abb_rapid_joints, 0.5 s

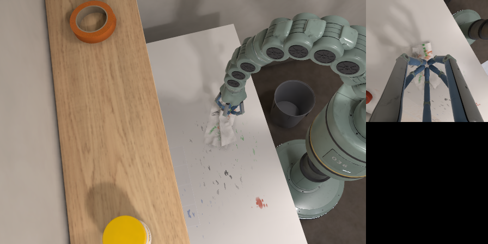R joints 76 17 2 24 -3 10 -116, 139 -443 55, 2 0 -100, 77 64 2, 11, tips 0 -12 191, 11 -3 191, 7 9 191, -6 9 191, -11 -4 191. Torso joints 294. Camera 649 -246 1341, -27 -24 -93, -53 84 -6
MoveAbsJ [75.6,17.0,2.0,24.5,-2.7,10.3,-116.0], vmax, fine, tool0;
g_MoveTo 10.6;
Set_thumb [0.0,-12.0,191.5];
Set_index [10.6,-3.4,191.0];
Set_middle [6.7,9.2,191.2];
Set_ring [-6.5,8.9,191.1];
Set_little [-10.8,-3.5,191.3];
Set_torso [293.6];

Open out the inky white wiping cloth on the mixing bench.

MoveAbsJ [77.6,18.1,7.1,26.6,-6.5,4.7,-122.4], vmax, fine, tool0;
g_MoveTo 11.7;
Set_thumb [0.0,-12.6,191.7];
Set_index [12.1,-3.7,191.5];
Set_middle [7.4,10.0,191.6];
Set_ring [-7.1,9.7,191.4];
Set_little [-12.4,-3.7,191.8];
